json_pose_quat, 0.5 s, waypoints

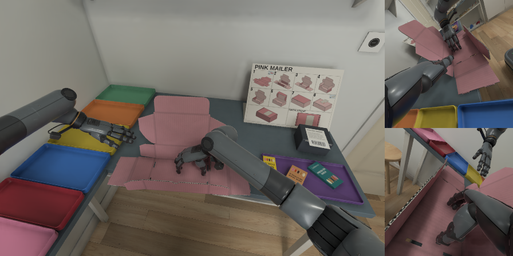R 559 81 798, 1 1 -100, 4 100 1, 79, tips 17 -1 124, 28 95 125, 6 93 125, -17 95 121. L 578 416 868, 3 -7 -100, -33 94 -7, 31, tips 69 -96 77, 33 -140 101, 6 -148 107, -21 -138 103. Base. Head 9 41. Camera 129 11 1405, 75 11 -66, 15 -99 0
{"right": {"position": [0.559, 0.081, 0.798], "rotation": [0.006, 0.020, 1.000, 0.007], "gripper": 0.079, "thumb": [0.017, -0.001, 0.124], "index": [0.028, 0.095, 0.125], "middle": [0.006, 0.093, 0.125], "ring": [-0.017, 0.095, 0.121]}, "left": {"position": [0.578, 0.416, 0.868], "rotation": [0.008, -0.169, 0.985, -0.035], "gripper": 0.031, "thumb": [0.069, -0.096, 0.077], "index": [0.033, -0.140, 0.101], "middle": [0.006, -0.148, 0.107], "ring": [-0.021, -0.138, 0.103]}, "base": [0.000, 0.000, 0.000], "head": [0.150, 0.720]}

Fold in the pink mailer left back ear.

{"right": {"position": [0.559, 0.080, 0.783], "rotation": [-0.001, 0.022, 1.000, -0.003], "gripper": 0.084, "thumb": [0.017, 0.000, 0.124], "index": [0.027, 0.094, 0.124], "middle": [0.006, 0.107, 0.125]}, "left": {"position": [0.602, 0.427, 0.849], "rotation": [0.004, -0.174, 0.984, -0.026], "gripper": 0.029, "thumb": [0.058, -0.104, 0.074], "index": [0.033, -0.144, 0.095], "middle": [0.006, -0.153, 0.101], "ring": [-0.022, -0.144, 0.097]}, "head": [0.151, 0.720]}
